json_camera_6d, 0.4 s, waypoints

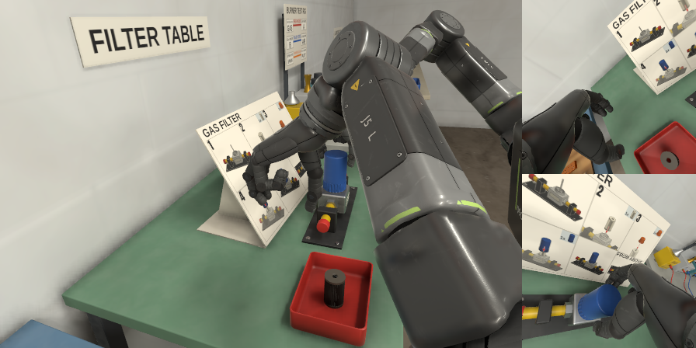R 183 -41 784, 6 91 42, -62 -29 73, 66, tips 15 6 124, 24 87 125, 7 87 125, -10 41 66, -21 39 60. L 38 38 490, 6 91 42, 88 15 -44, 60, tips 15 -10 124, 24 -84 125, 7 -84 125, -10 -40 66, -21 -39 60. Base. Camera 459, -5 -91 -42
{"right": {"position": [0.183, -0.041, 0.784], "rotation": [-0.784, 0.301, -0.543, -0.618, -0.294, 0.729], "gripper": 0.066, "thumb": [0.015, 0.006, 0.124], "index": [0.024, 0.087, 0.125], "middle": [0.007, 0.087, 0.125], "ring": [-0.010, 0.041, 0.066], "little": [-0.021, 0.039, 0.060]}, "left": {"position": [0.038, 0.038, 0.490], "rotation": [0.464, -0.394, 0.793, 0.884, 0.149, -0.443], "gripper": 0.060, "thumb": [0.015, -0.010, 0.124], "index": [0.024, -0.084, 0.125], "middle": [0.007, -0.084, 0.125], "ring": [-0.010, -0.040, 0.066], "little": [-0.021, -0.039, 0.060]}, "base": [0.000, 0.000, 0.000]}

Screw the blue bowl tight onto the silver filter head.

{"right": {"position": [0.183, -0.041, 0.784], "rotation": [-0.029, 0.422, -0.906, -0.998, 0.043, 0.052], "gripper": 0.067, "thumb": [0.015, 0.006, 0.124], "index": [0.024, 0.087, 0.125], "middle": [0.007, 0.088, 0.126], "ring": [-0.010, 0.041, 0.066], "little": [-0.021, 0.039, 0.060]}, "left": {"position": [0.038, 0.038, 0.490], "rotation": [0.464, -0.393, 0.794, 0.884, 0.148, -0.443], "gripper": 0.060, "thumb": [0.015, -0.010, 0.124], "index": [0.024, -0.084, 0.125], "middle": [0.007, -0.084, 0.125], "ring": [-0.010, -0.041, 0.065], "little": [-0.021, -0.039, 0.059]}, "base": [0.000, 0.000, 0.000]}
